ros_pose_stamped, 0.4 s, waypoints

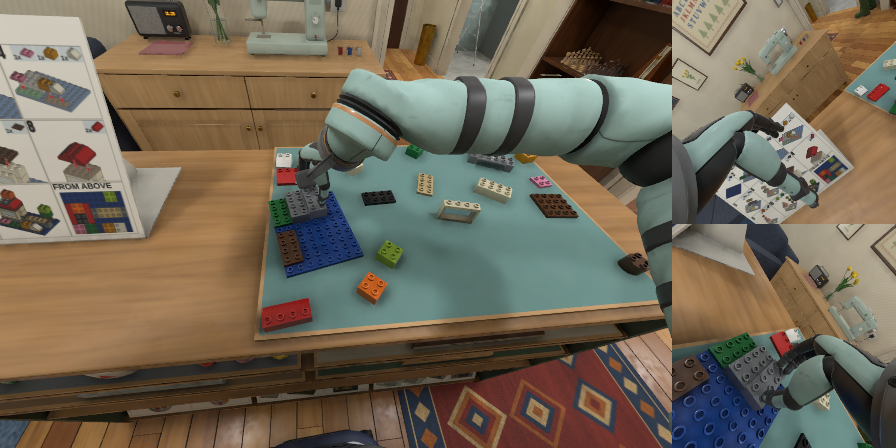R 571 -35 55, 2 1 -100, 92 39 2, 35, tips 13 15 105, 18 63 105, 3 63 105. L 503 278 332, 0 0 -100, -100 0 0, 81, tips 13 10 103, 18 -89 104, 3 -90 105. Base. Head -9 32. Camera 249 -12 349, 63 -13 -77, -14 -99 5
right_pose: {position: {x: 0.5707, y: -0.0351, z: 0.0553}, orientation: {x: 0.554, y: 0.833, z: 0.010, w: 0.004}}
right_gripper: {position: 0.0350}
right_thumb: {thumb_x: 0.0131, thumb_y: 0.0154, thumb_z: 0.1046}
right_index: {index_x: 0.0180, index_y: 0.0631, index_z: 0.1053}
right_middle: {middle_x: 0.0034, middle_y: 0.0628, middle_z: 0.1049}
left_pose: {position: {x: 0.5035, y: 0.2776, z: 0.3321}, orientation: {x: 0.707, y: -0.707, z: 0.000, w: 0.001}}
left_gripper: {position: 0.0806}
left_thumb: {thumb_x: 0.0127, thumb_y: 0.0103, thumb_z: 0.1033}
left_index: {index_x: 0.0178, index_y: -0.0890, index_z: 0.1043}
left_middle: {middle_x: 0.0035, middle_y: -0.0895, middle_z: 0.1053}
base: {forward: 0.0000, left: 0.0000, turn_left: 0.000}
head: {pan: -0.149, tilt: 0.551}

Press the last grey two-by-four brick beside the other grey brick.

right_pose: {position: {x: 0.5706, y: -0.0356, z: 0.0518}, orientation: {x: 0.554, y: 0.832, z: 0.010, w: 0.004}}
right_gripper: {position: 0.0364}
right_thumb: {thumb_x: 0.0131, thumb_y: 0.0143, thumb_z: 0.1046}
right_index: {index_x: 0.0180, index_y: 0.0640, index_z: 0.1051}
right_middle: {middle_x: 0.0033, middle_y: 0.0634, middle_z: 0.1053}
left_pose: {position: {x: 0.5034, y: 0.2767, z: 0.3324}, orientation: {x: 0.707, y: -0.707, z: 0.000, w: 0.001}}
base: {forward: 0.0000, left: -0.0002, turn_left: 0.000}
